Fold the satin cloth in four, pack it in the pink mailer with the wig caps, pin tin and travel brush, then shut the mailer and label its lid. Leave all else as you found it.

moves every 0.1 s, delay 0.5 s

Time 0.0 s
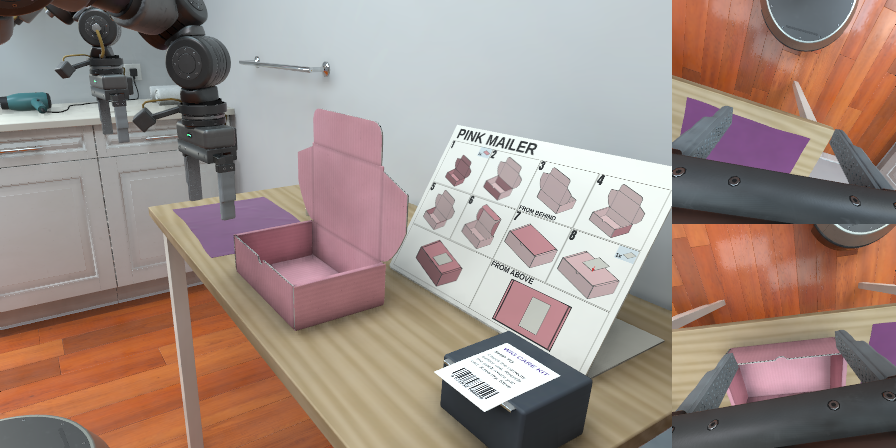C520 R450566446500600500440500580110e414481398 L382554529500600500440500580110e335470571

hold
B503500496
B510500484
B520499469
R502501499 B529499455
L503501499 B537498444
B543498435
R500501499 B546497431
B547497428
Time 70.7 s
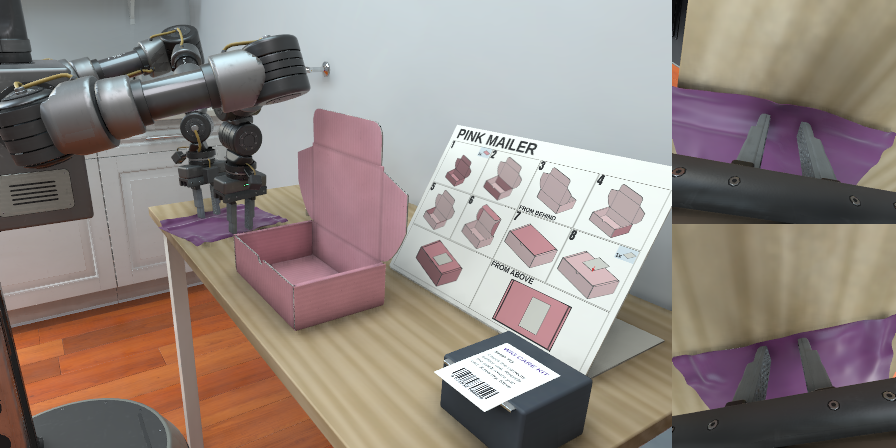C520 R444608533494600506428500431032e474516478 L421608559507600494572500569032e398510615

hold
hold
hold
R500503501500500500496 L500503501500500500496
Re499498502
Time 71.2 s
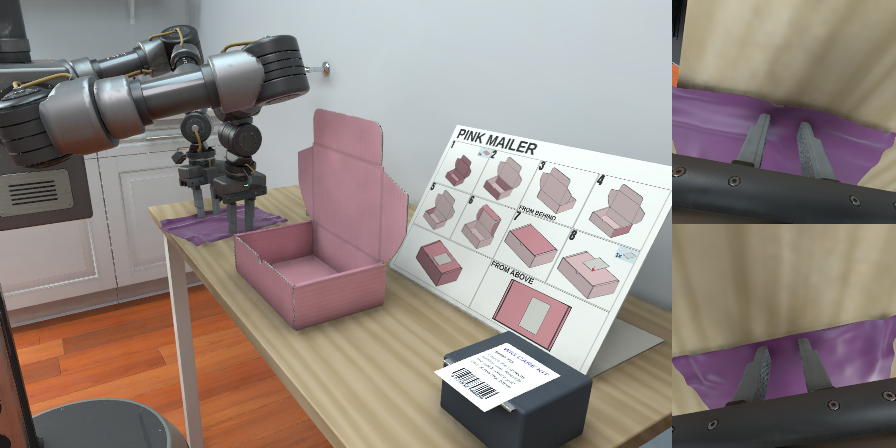C520 R444608533494600506428500431032e474516478 L421608559506600494572500569032e398511615

hold
hold
R501503500500500501495 L501504500500500500494
hold
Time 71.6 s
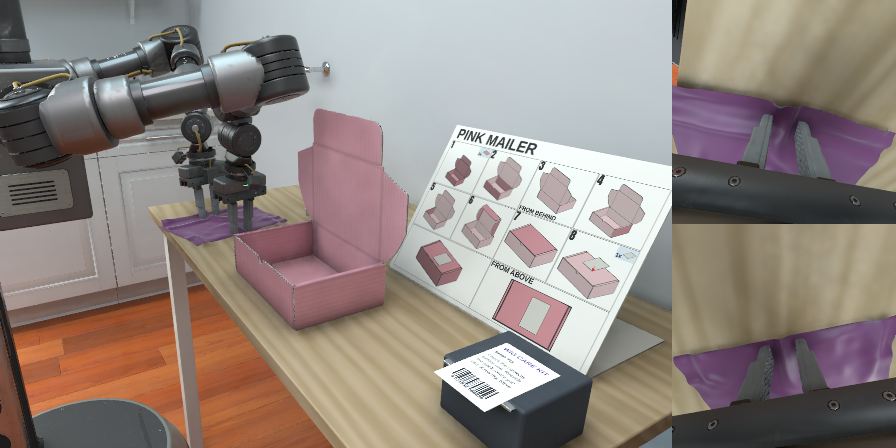C520 R444608533494600506428500431027e474516478 L421608559506600494572500569027e398511615

hold
hold
R500503500500500500495 L501503501500500500496
hold
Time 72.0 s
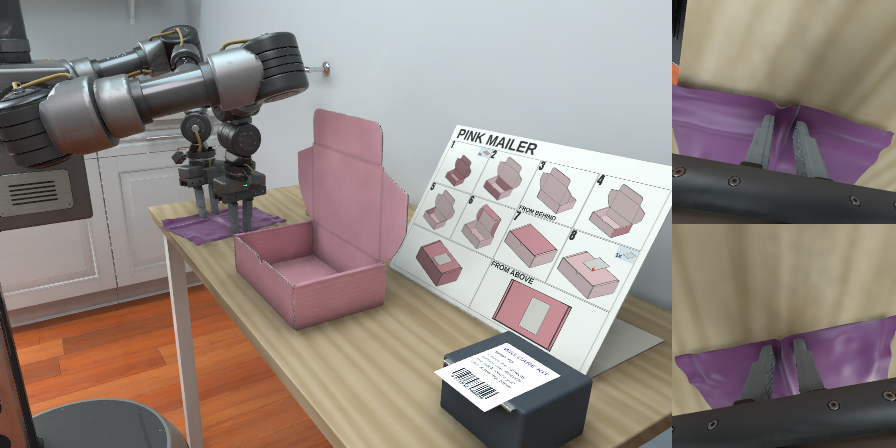C520 R444608533494600506428500431023e474515479 L421608559506600494572500569023e398511615

hold
hold
R500503500500499500496 L500504501500500500496
hold
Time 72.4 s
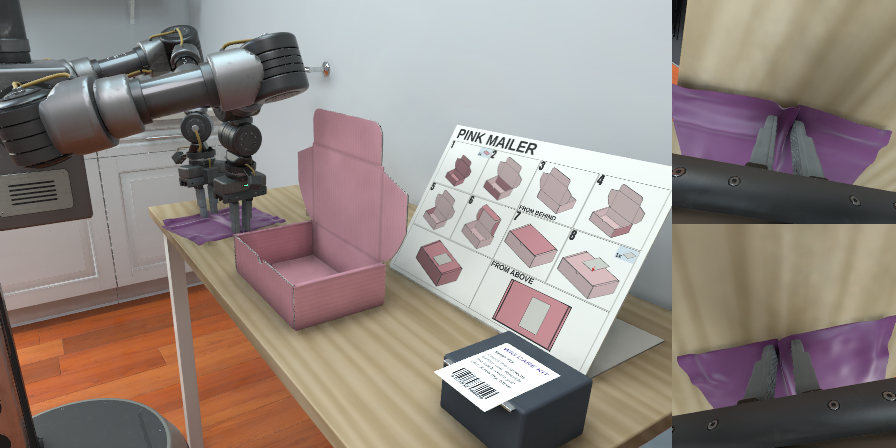C520 R444608533494600507428500431013e474515478 L421608559506600494572500569013e398511615

hold
hold
R501503500500500500497 L500503501500500500497
hold
R501503500500500500504 L501504501
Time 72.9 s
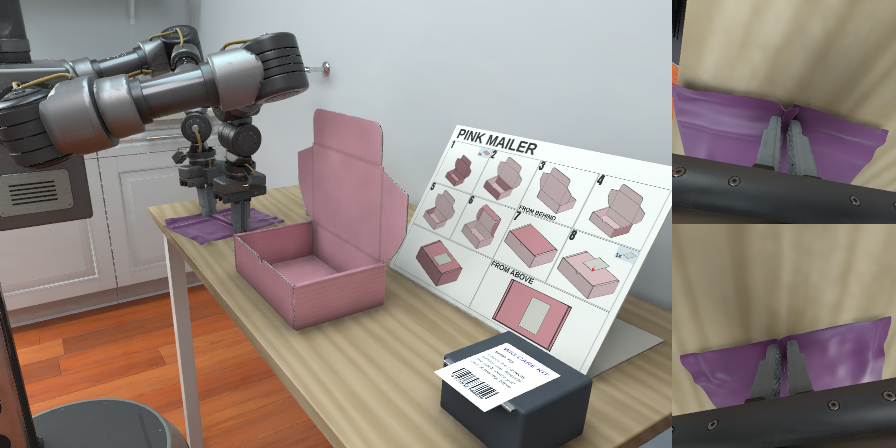C520 R444608533494600507428500431009e474515479 L421608559506600494572500569009e398511615

hold
R500503500500500501495
hold
hold
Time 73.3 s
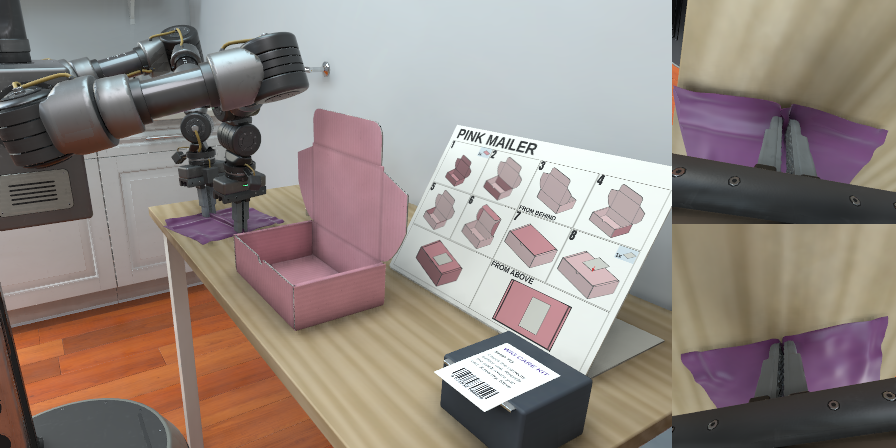C520 R444608533494600507428501430003e474515479 L421608559506600494572500569007e398511615

R501503500
hold
hold
hold
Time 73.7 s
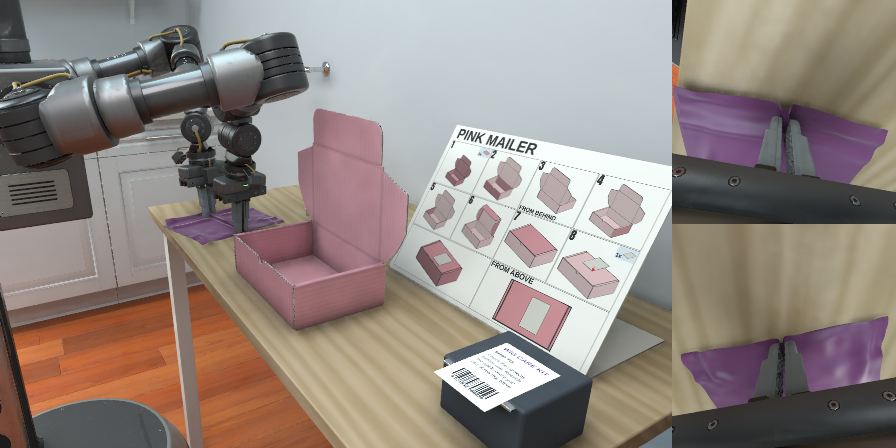C520 R444608533494600507428500431002e474515478 L421608559506600494572500569007e398511615

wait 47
R501499500 L501500501
R501495500 L501496501
R501492500 L501492501
R500490500 L500489501
R500490500 L500489501
R501490500 L500490501
R502490500 L501491501
R501491500 L500491500
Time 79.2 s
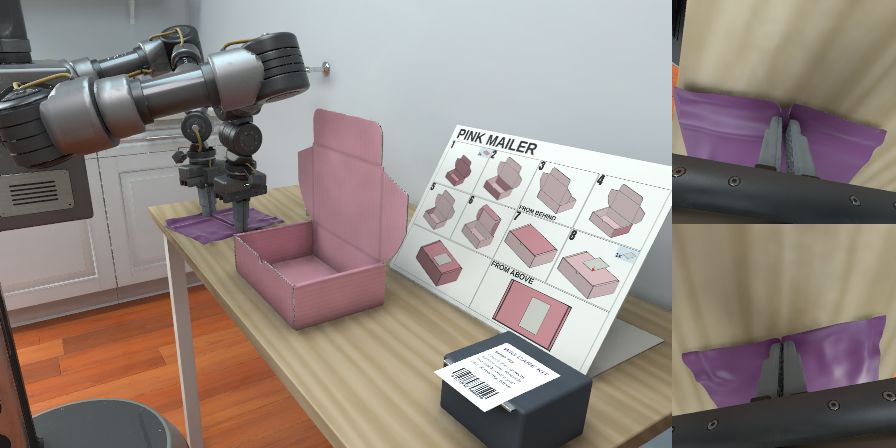C520 R445607533493600507428500430002e474514478 L421607559506600494572500569007e397509615

R500494500 L500494500
hold
hold
hold
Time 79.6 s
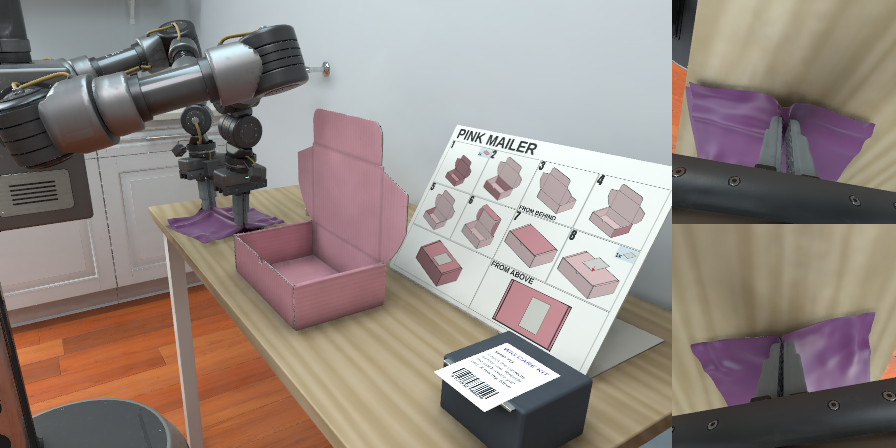C520 R445603533494600507428500430002e473511477 L421602560506600494572500569007e396506615

hold
R500499500 L500499500
R501494500500501499500 L501494501500501500500
R501489500499502499500 L503489502500502500500e496488499
